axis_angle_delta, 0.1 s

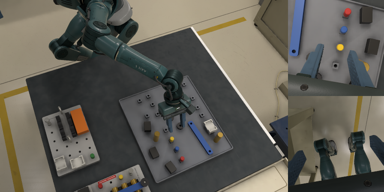R 416 -29 228, 0 0 -100, 0 -100 0, 110. L 130 825 114, 11 41 -91, 96 -26 -1, 42. Base. Camera 516 1039 1034, -35 -37 -86, -77 63 4

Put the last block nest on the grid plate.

right position: 0.0 0.0 0.0
left position: -3.7 1.5 0.0; rotation: 0.88 -0.48 -0.01 0.6
base: 0.0 0.0 0.0
